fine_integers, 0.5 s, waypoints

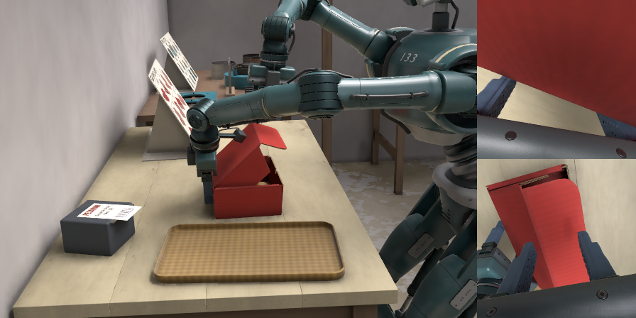R 434 -61 208, 15 0 -99, -99 0 -15, 50. L 589 -9 47, 0 -34 -94, 1 94 -34, 90. Base. Camera 579 1367 538, -5 -95 -30, -100 6 -4
43418,-6106,20848,-21458,21438,-1635,5023,58909,-940,4704,-81,-30938,5436,8969,0,0,0

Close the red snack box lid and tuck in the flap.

44648,-6243,20403,-21338,21323,-1803,5023,58931,-928,4723,-89,-30942,5433,8969,12,3,1
